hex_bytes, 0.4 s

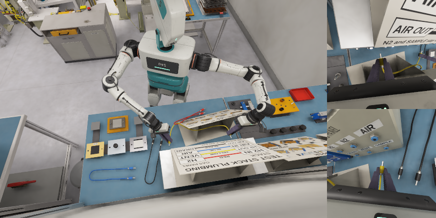R 29 997 277, 46 84 -28, -86 50 7, 14. L 406 888 294, -34 93 -16, -91 -37 -20, 14. Base. Camera 1060, -1 89 46, 100 1 0

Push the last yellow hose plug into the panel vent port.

87A6DF90B9AF7046D0FF38018058018018107F8FFF800800800
